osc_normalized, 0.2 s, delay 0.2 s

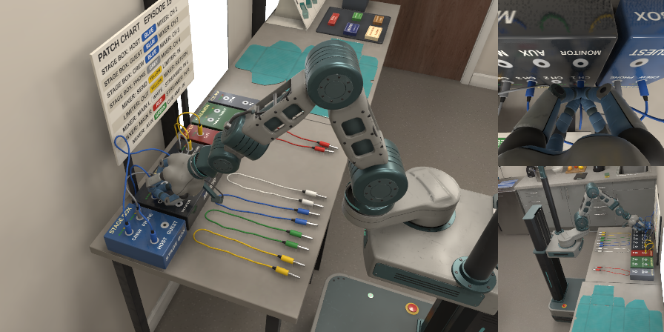R 690 186 942, 72 0 -69, 49 70 52, 2, tips 0 -9 157, 9 0 157, 0 13 157, -14 0 156. Base. Camera 215 845 1758, 24 -69 -68, -94 -35 2

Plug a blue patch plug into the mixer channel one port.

[0.000, 0.000, 0.000, 0.000, 0.000, 0.000, 0.74, 0.000, -0.098, 0.013, 0.111, 0.000, 0.019, 0.000, 0.084, 0.018, -0.075, 0.000, 0.018, 0.000, 0.000, 0.000]
